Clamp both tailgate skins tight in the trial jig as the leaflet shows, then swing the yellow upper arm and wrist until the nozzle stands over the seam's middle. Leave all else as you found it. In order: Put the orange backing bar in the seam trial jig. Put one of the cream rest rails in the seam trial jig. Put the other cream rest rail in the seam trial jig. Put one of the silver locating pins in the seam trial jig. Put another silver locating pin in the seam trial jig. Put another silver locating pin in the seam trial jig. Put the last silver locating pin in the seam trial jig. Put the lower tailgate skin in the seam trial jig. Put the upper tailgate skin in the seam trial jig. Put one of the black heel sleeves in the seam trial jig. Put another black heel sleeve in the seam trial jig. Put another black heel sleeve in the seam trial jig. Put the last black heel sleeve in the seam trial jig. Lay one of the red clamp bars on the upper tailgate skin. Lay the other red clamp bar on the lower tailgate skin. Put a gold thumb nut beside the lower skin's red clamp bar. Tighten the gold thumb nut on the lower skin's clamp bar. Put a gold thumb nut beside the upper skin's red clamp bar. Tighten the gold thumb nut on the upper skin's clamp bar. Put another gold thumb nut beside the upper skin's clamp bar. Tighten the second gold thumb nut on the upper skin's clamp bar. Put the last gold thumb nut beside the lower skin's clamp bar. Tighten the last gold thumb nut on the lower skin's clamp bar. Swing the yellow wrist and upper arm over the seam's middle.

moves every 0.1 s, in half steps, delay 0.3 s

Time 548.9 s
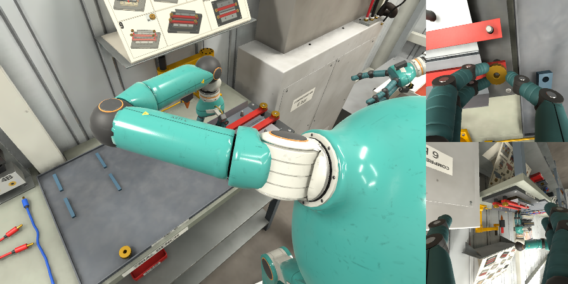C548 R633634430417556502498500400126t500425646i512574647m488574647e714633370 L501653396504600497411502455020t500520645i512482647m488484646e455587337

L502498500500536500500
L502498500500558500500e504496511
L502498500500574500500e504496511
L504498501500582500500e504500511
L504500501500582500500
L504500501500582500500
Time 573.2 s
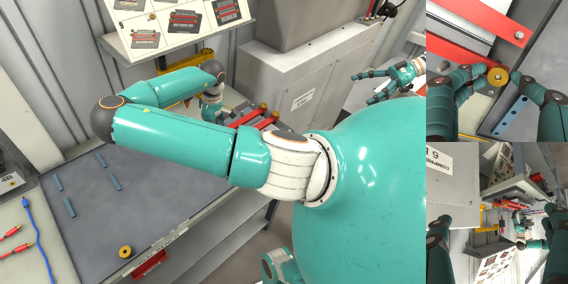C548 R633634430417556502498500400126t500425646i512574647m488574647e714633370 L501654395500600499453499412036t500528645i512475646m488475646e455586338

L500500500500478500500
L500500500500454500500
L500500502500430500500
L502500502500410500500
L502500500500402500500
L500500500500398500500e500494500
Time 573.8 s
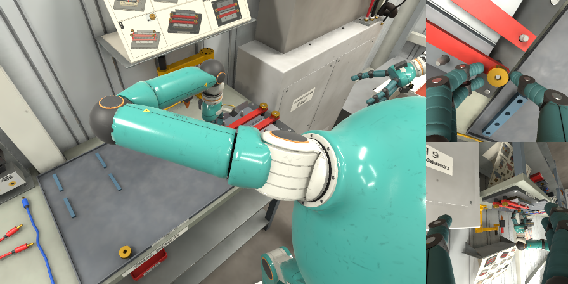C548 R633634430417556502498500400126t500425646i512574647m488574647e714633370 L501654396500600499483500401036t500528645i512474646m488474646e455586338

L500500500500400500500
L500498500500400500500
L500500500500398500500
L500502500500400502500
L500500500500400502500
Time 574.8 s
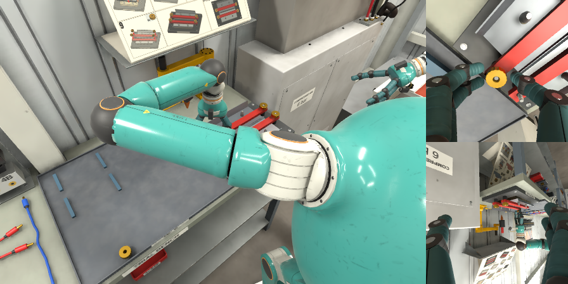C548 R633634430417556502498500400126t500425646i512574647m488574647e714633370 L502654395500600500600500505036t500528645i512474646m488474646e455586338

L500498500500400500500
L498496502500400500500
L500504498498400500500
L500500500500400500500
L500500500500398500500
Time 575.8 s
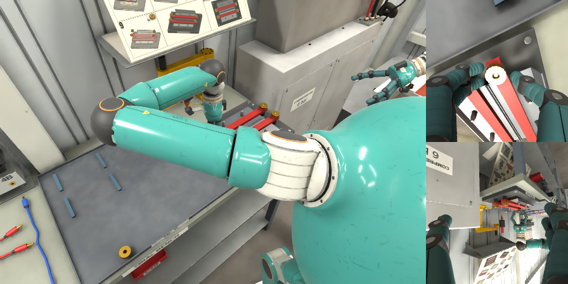C548 R633634430417556502498500400126t500425646i512574647m488574647e714633370 L502654396500600500454500589036t500528645i512474646m488474646e455586338

L500500500500400500500
L500500500498398500500
L500500500498400500500e502496502
L500500500500404500500
L500500500500422500500
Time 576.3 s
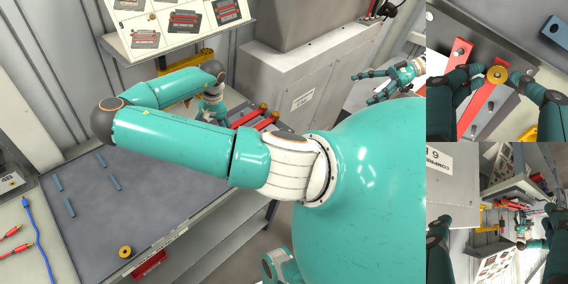C548 R633634430417556502498500400126t500425646i512574647m488574647e714633370 L502654396500600500403500523036t500528645i512474646m488474646e455587338

L500502498500442500500
L500498500500468500500
hold
hold
hold
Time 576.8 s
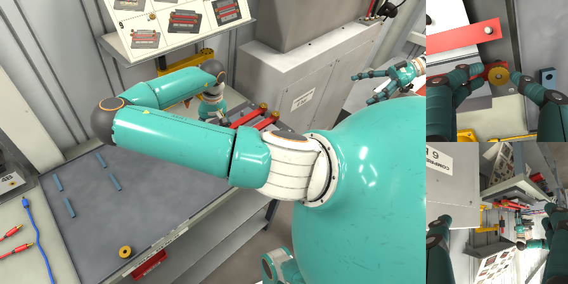C548 R633634430417556502498500400126t500425646i512574647m488574647e714633370 L502654396500600500411500454036t500528645i512474646m488474646e455587338

L500502500t500495500i500504500m500504500
L500502498
Lt500495500i500504500m500504500
Lt500501500i500504500m500504500
L500502500t500501500i500504501m500504501
Li500504501m500504501
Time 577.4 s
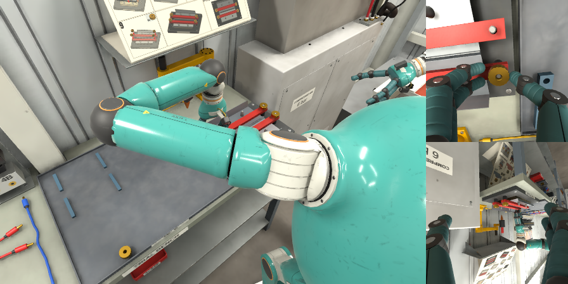C548 R633634430417556502498500400126t500425646i512574647m488574647e714633370 L502654395500600500412500452030t500525646i512477646m488477646e455587338

L500500500i500505500m500505500
Li500506500m500506500
Li500506500m500506500
L500500500500514500500t500499500i500501500m500501500
L498500500500534500500t500492498i500505498m500505498
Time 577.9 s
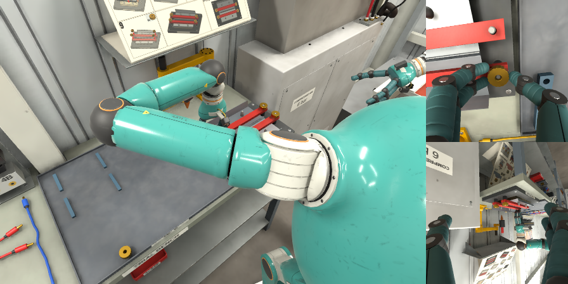C548 R633634430417556502498500400126t500425646i512574647m488574647e714633370 L502654395500600500412500452026t500525646i512482647m488482647e455587338

L496500499500558500500t500486496i500509496m500509496
L498500500500582500500t500483494i500514494m500512495
L498500500500596500500m500512495e500494500
L498500500502602500500t500484494i500515494m500514495e500492500
L498500500502600500500e500496500
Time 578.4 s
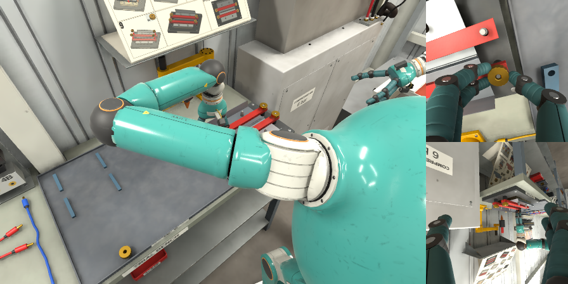C548 R633634430417556502498500400126t500425646i512574647m488574647e714633370 L502654395501600500401501483021t500523645i512484647m488485647e455587337

L498500502500600500500
L498500502500600500500m500513495
L500500502502600500500
L499500504502602500500
L499500504500602500500
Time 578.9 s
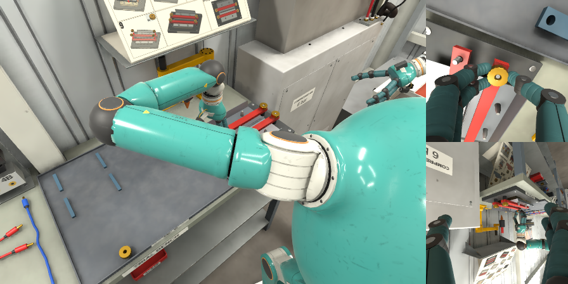C548 R633634430417556502498500400126t500425646i512574647m488574647e714633370 L502655395501600499429501570020t500522645i512484647m488485647e455586337

L499500504502600500500e502494502
L499498504502600500500
L501498504502600500500
L501500504502602500500
L501500504502602500500
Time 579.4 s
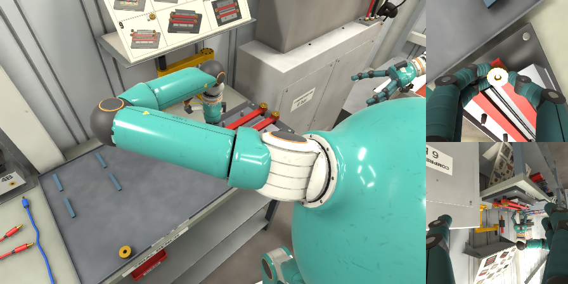C548 R633634430417556502498500400126t500425646i512574647m488574647e714633370 L502655395500600499525501597020t500522645i512484647m488485647e455586338

L501500504500600500500
L502500502500600500500e502494502
L502500502500600498500
L504500503500602498500
L504500503500602498500
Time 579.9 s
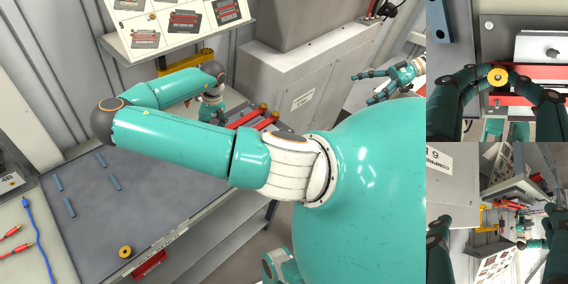C548 R633634430417556502498500400126t500425646i512574647m488574647e714633370 L501655395499600499589501545020t500522645i512484647m488485647e455586338

L504500503500602498500
L504500503500600500500
L504500501500602500500e500494500
L504500501500602498500
L504500501500602498500
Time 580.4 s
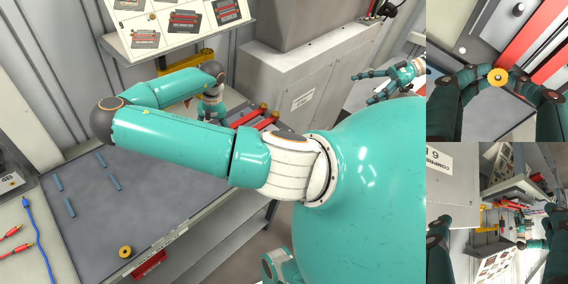C548 R633634430417556502498500400126t500425646i512574647m488574647e714633370 L501655395499600500583500445020t500522645i512484647m488485647e455586338

L504500499500600500500
L502500498500600500500
L502500498498602500500
L502498498498588500500
L502498498500566500500e500494502
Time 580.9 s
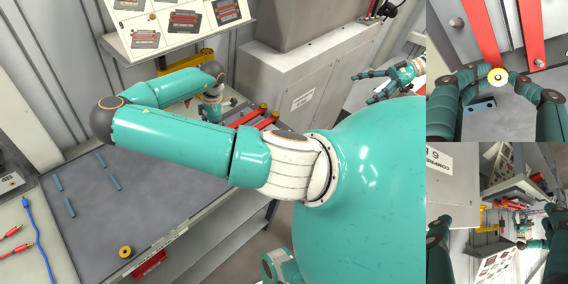C548 R633634430417556502498500400126t500425646i512574647m488574647e714633369 L501655395500600501504501400020t500522645i512484647m488485647e455586337

L502498498500542500500e500492500
hold
hold
hold
Lt500486495
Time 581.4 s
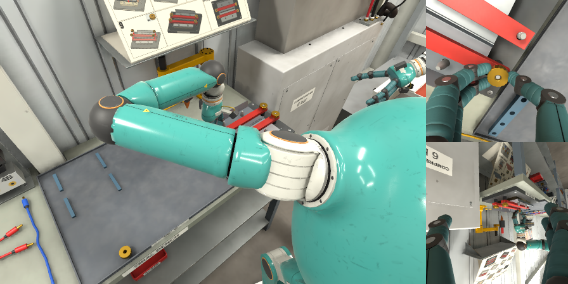C548 R633634430417556502498500400126t500425646i512574647m488574647e714633370 L501655395500600500453500412021t500522645i512484647m488485647e455585338

Lt500493498i500507498m500506498
Lt500501500i500499500m500499500
Lt500502500i500498500m500498500
Lt500503500i500497500m500497500
Lt500503500i500497500m500497500
Lt500505500i500491500m500490500
Lt500503500m500491499
Lt500501500i500494499m500494499
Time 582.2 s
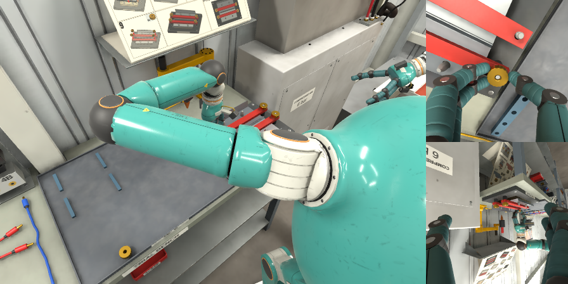C548 R633634430417556502498500400126t500425646i512574647m488574647e714633369 L501655395500600500453500412027t500526645i512481647m488481647e455585338

Lt500499500
hold
hold
L500500500500480500500
L500502500500456500500
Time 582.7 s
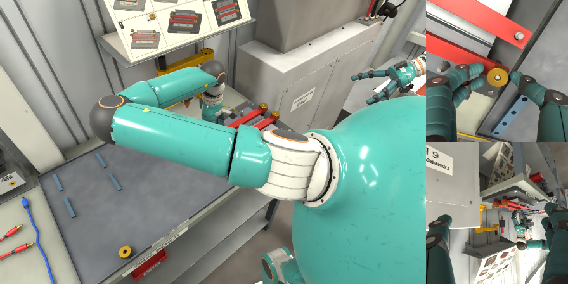C548 R633634430417556502498500400126t500425646i512574647m488574647e714633369 L501655395500600500453500412037t500528645i512474646m488474646e455585338

L500500500500430500500
L500500500500410500500
L500500500500400500500
L498500500500400500500e498496498
L498500500500400500500e498494498
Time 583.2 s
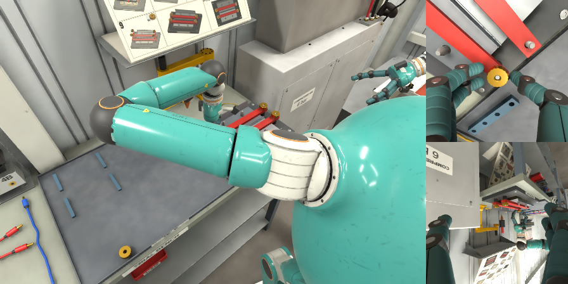C548 R633634430417556502498500400126t500425646i512574647m488574647e714633369 L501655395500600500510500400037t500528645i512473646m488474646e455586338

L500498500500398500500e498496498
L500498500502400500500
L500500500502400500500
L500500500500400500500
L500500500500400500500
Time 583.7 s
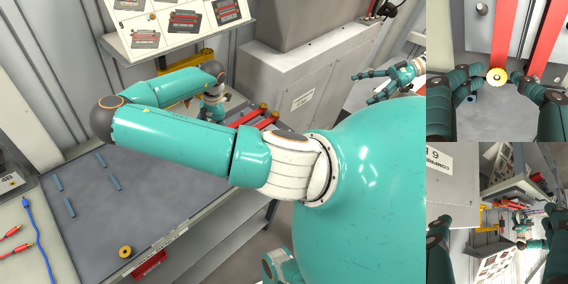C548 R633634430417556502498500400126t500425646i512574647m488574647e714633370 L501654395500600501587501450037t500528645i512473646m488474646e455585337

L500500500500398500500
L500500500500400500500e500496502
L500498502500400500500e500494502
L500498500500400500500e500498500
L500498500500400500500e500498498
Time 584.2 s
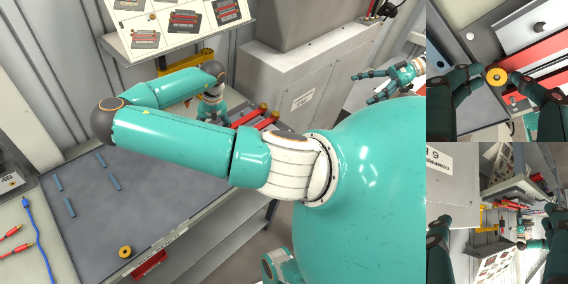C548 R633634430417556502498500400126t500425646i512574647m488574647e714633370 L501654395500600500594500533037t500528645i512473646m488474646e455586338

L500502498500400500500
L500502500500400500500
L500502500500400500500
L500498502500398500500
L500498500500400500500
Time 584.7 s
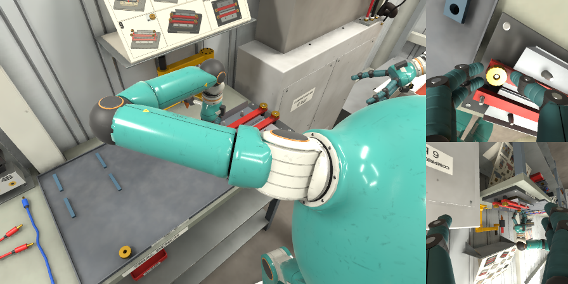C548 R633634430417556502498500400126t500425646i512574647m488574647e714633369 L502654395500600500529500596037t500528645i512473646m488474646e455586338

L500500500500400500500e500494500
L500500500500400500500
L500500500500400500500
L500500500500400500500
L500500500500398500500
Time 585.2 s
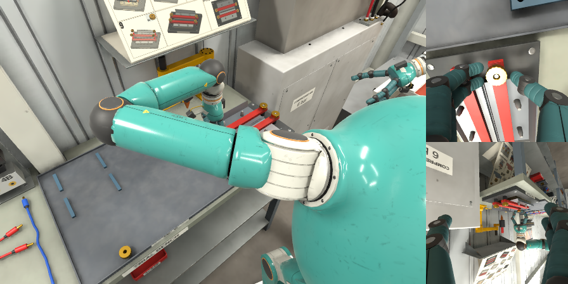C548 R633634430417556502498500400126t500425646i512574647m488574647e714633369 L502654395500600500439500579037t500528645i512473646m488474646e455586338

L500502500500398500500
L500502500500400500500e500496500
L500500500500404500500e500492500
L500498500500422500500
L500500502500442500500
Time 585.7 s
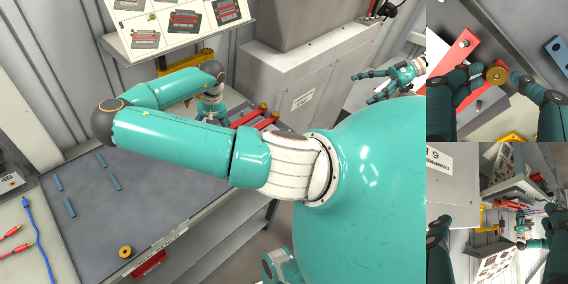C548 R633634430417556502498500400126t500425646i512574647m488574647e714633369 L501654395500600500400500496037t500528645i512473646m488474646e455587337

L500500502500468500500
hold
hold
L498500498t500496500i500503500m500503500
L499502496t500495500i500504500m500504500
